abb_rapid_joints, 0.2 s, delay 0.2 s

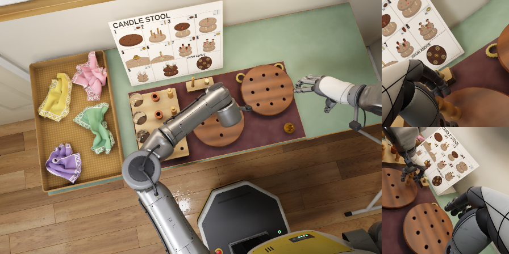R joints 72 88 -60 118 -90 56 -159, 530 -250 262, 0 0 -100, 87 50 0, 104, tips 9 -10 133, 25 112 135, 6 113 135, -11 113 131. L joints 83 37 -83 88 -125 68 -103, 666 29 72, -5 2 -100, -100 0 5, 48, tips 13 -19 134, 26 -82 135, 6 -82 135, -11 -44 71. Torso joints 682. Base. Camera 423 217 1087, 17 -6 -98, -30 -95 0
T_ROB_R: MoveAbsJ [71.7,88.1,-60.2,117.9,-89.8,56.0,-159.2], vmax, fine, tool0;
T_ROB_R: g_MoveTo 103.7;
T_ROB_R: Set_thumb [8.8,-9.9,133.1];
T_ROB_R: Set_index [24.9,112.3,134.9];
T_ROB_R: Set_middle [6.5,112.7,135.3];
T_ROB_R: Set_ring [-11.4,113.1,131.3];
T_ROB_L: MoveAbsJ [82.8,37.0,-83.0,87.9,-124.8,68.4,-102.9], vmax, fine, tool0;
T_ROB_L: g_MoveTo 47.5;
T_ROB_L: Set_thumb [13.3,-18.7,134.3];
T_ROB_L: Set_index [25.6,-82.4,135.4];
T_ROB_L: Set_middle [6.4,-82.4,135.5];
T_ROB_L: Set_ring [-10.6,-43.7,71.1];
Set_torso [682.0];
Set_base [0.0,0.0,0.0];

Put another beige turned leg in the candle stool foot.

T_ROB_R: Set_middle [6.5,112.7,135.4];
T_ROB_L: MoveAbsJ [86.1,39.0,-81.4,89.5,-120.9,70.8,-104.5], vmax, fine, tool0;
T_ROB_L: Set_thumb [13.2,-18.8,134.3];
T_ROB_L: Set_index [25.5,-83.1,135.9];
T_ROB_L: Set_middle [6.3,-82.0,135.4];
T_ROB_L: Set_ring [-10.6,-43.7,71.2];
